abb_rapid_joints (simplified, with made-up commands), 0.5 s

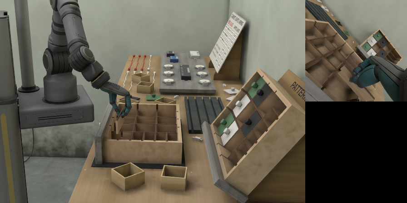R joints 73 15 -12 113 59 47 -104, 211 -398 134, 7 -5 -100, 93 -36 8, 0, tips 13 32 104, 17 44 105, 2 44 105. Torso joints 530. Base. Camera -85 -1601 593, 30 90 -32, 95 -31 1
MoveAbsJ [73.2,14.8,-12.2,113.1,58.6,47.4,-103.7], v10, fine, tool0;
g_MoveTo 0.0;
Set_thumb [12.7,32.4,103.8];
Set_index [17.4,44.3,104.8];
Set_middle [2.5,43.9,104.8];
Set_torso [529.7];
Set_base [0.0,0.0,0.0];

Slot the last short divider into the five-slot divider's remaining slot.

MoveAbsJ [73.9,16.3,-12.1,113.5,60.3,46.7,-106.4], v30, fine, tool0;
Set_thumb [17.9,69.5,79.7];
Set_index [15.7,19.1,88.9];
Set_middle [5.1,28.6,94.5];
